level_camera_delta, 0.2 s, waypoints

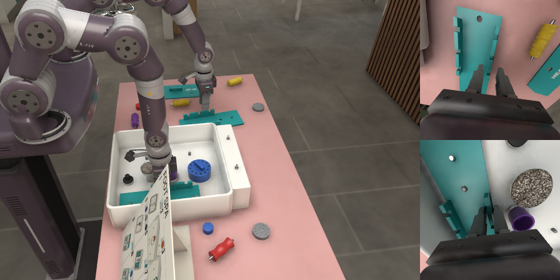R -143 814 709, 0 100 0, -15 0 99, 20. L -22 785 1123, 0 100 0, -27 0 96, 30. Base. Camera 1637, 0 66 75, 100 0 0

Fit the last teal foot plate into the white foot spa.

R500491500499500500500 L500507499 B499500500
